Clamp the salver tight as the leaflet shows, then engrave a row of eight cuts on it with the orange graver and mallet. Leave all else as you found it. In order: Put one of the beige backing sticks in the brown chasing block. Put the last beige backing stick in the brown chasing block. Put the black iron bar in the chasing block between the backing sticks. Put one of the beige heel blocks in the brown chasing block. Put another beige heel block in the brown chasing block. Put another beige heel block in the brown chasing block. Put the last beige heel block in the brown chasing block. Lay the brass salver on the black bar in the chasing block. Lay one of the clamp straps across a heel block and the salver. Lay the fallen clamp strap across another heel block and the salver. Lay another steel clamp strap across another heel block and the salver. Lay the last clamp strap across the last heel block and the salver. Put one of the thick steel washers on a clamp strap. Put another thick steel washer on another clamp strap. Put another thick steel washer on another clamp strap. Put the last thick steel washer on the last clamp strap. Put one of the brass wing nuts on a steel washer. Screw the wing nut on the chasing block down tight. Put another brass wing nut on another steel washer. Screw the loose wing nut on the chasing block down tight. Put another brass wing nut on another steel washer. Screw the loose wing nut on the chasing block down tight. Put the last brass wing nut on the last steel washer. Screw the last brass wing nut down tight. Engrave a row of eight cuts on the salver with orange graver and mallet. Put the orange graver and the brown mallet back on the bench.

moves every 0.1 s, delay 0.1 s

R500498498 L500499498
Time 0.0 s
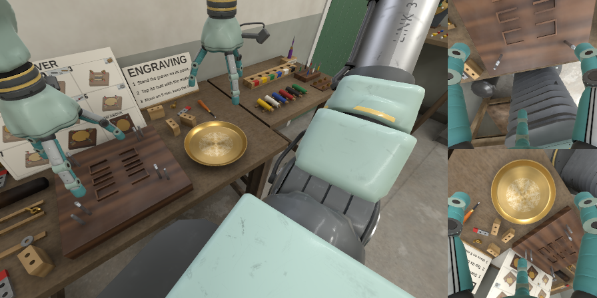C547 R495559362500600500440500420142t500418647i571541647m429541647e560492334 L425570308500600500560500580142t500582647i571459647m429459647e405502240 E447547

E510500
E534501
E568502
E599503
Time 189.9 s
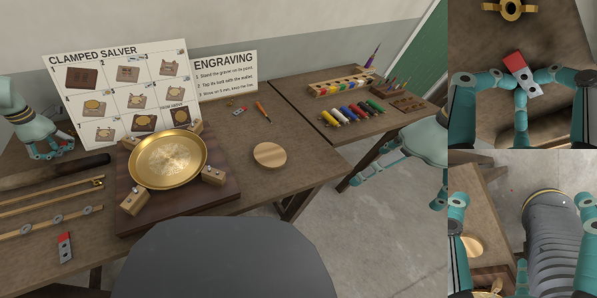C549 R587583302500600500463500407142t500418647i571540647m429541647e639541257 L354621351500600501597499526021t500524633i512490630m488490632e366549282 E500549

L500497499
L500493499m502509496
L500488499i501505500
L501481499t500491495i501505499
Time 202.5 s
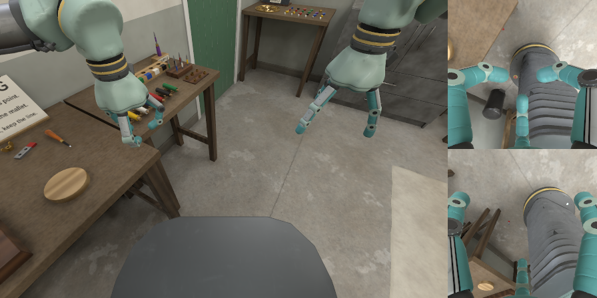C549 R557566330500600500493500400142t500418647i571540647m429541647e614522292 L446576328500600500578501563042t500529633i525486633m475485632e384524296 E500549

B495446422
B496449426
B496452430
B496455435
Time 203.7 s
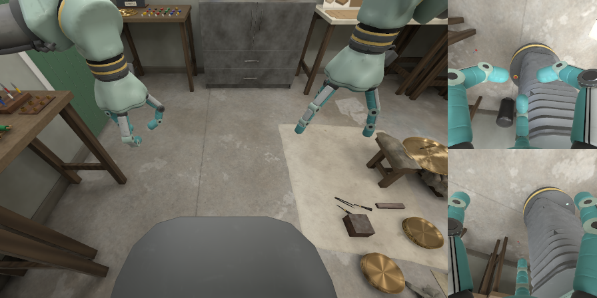C549 R556567331500600500493500400142t500418647i571540647m429541647e612522293 L446576328499600500578501563042t500529633i525486633m475485632e383524297 E500549

hold
hold
hold
hold
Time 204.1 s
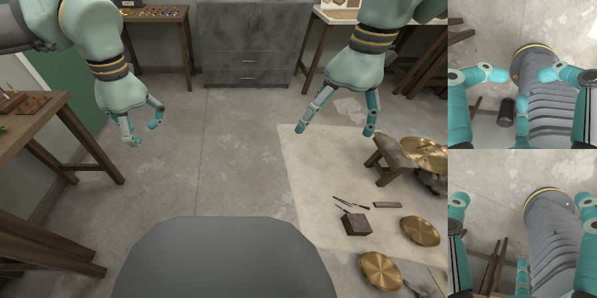C549 R557566331500600500493500400142t500418647i571540647m429541647e614522292 L447577328500600500578500563042t500529633i525486633m475485632e384524297 E500549

L500500498
L495510495500497500500
L488523491500493500500
L481538485500488500500
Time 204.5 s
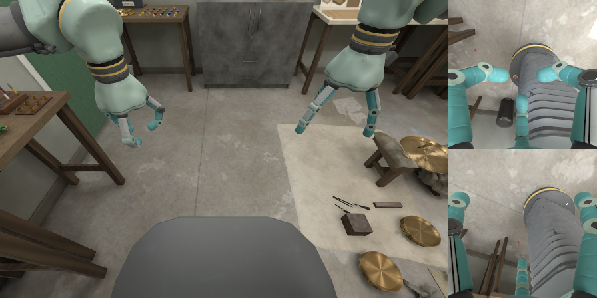C549 R557567331500600500493500400142t500418647i571540647m429541647e613522292 L445579327500600500576500565042t500529633i525486633m475485632e382526296 E500549

L476549481500485500500
L474556478500483500500
L473559477500482500500
L472560477500482500500
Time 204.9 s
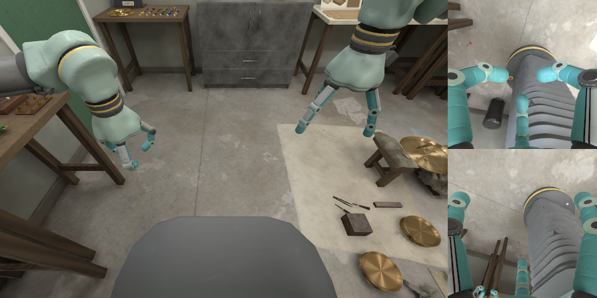C549 R557566331500600500493500400142t500418647i571540647m429541647e614522292 L437597321500600500563501578042t500529633i525486633m475485632e374537291 E500549

L472560477500482500500
L472560477500482500500
L472560477501482500500
L472559477501483500500
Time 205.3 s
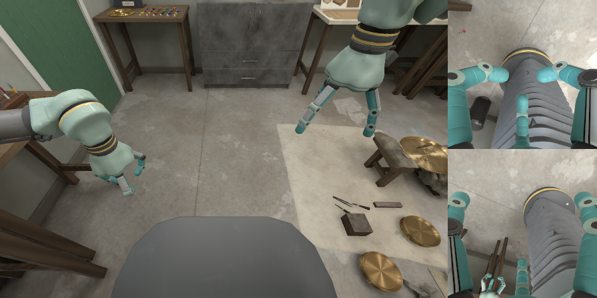C549 R557566331500600500493500400142t500418647i571540647m429541647e614522293 L428617314500600499545501589042t500529633i525486633m475485632e366550282 E500549

L472559477501483500500
L472559477500482500500
L472559477500482500500
L472559478500482500500
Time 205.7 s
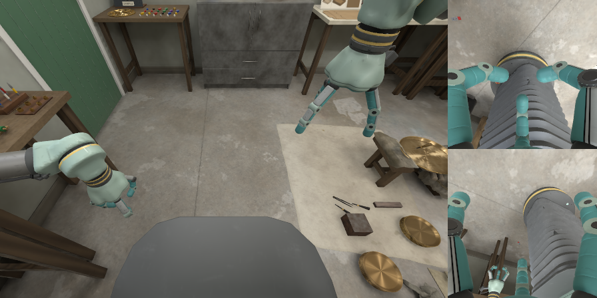C549 R557566331500600500493500400142t500418647i571540647m429541647e614522293 L419638307500600499526501597042t500529633i525486633m475485632e361560272 E500549

L472559478501482500500e492519476
L472560477501482500500
L472560477501482500500
L472559477500482500500
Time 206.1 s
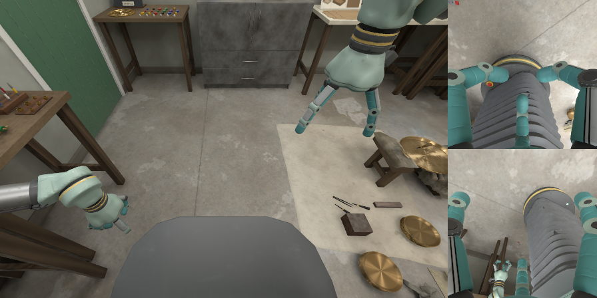C549 R557566331500600500493500400142t500418647i571540647m429541647e614522293 L409658300500600500505500600042t500529633i525486633m475485632e358566264 E500549

L473559476500482500500
L474559474500482501500
L475559472501482501500
L478558469501482500500
